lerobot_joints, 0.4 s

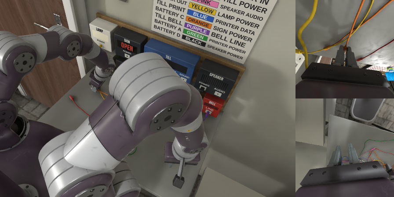R joints 31 -16 52 121 19 20 -74, 270 -284 207, 11 6 -99, -43 90 1, 24. L joints -5 47 51 49 -34 41 126, 502 235 39, -2 37 -93, -100 -6 -1, 11. Torso joints 781. Base. Camera -50 -307 896, 57 26 -78, 48 -88 6
{"right_j1.pos": 30.9, "right_j2.pos": -16.2, "right_j3.pos": 51.8, "right_j4.pos": 121.5, "right_j5.pos": 18.9, "right_j6.pos": 20.3, "right_j7.pos": -73.8, "right_grip.pos": 26, "left_j1.pos": -4.7, "left_j2.pos": 47.2, "left_j3.pos": 50.8, "left_j4.pos": 48.9, "left_j5.pos": -34.3, "left_j6.pos": 41.2, "left_j7.pos": 126.2, "left_grip.pos": 12, "t1.pos": 781.0, "forward.pos": 0.0, "left.pos": 0.0, "turn_left.pos": 0.0}

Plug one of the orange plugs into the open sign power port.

{"right_j1.pos": 30.9, "right_j2.pos": -16.2, "right_j3.pos": 51.8, "right_j4.pos": 121.5, "right_j5.pos": 18.9, "right_j6.pos": 20.3, "right_j7.pos": -73.8, "right_grip.pos": 26, "left_j1.pos": -3.9, "left_j2.pos": 24.4, "left_j3.pos": 55.7, "left_j4.pos": 65.5, "left_j5.pos": -37.8, "left_j6.pos": 36.6, "left_j7.pos": 110.7, "left_grip.pos": 0, "t1.pos": 781.1, "forward.pos": -0.1, "left.pos": 0.0, "turn_left.pos": 0.0}
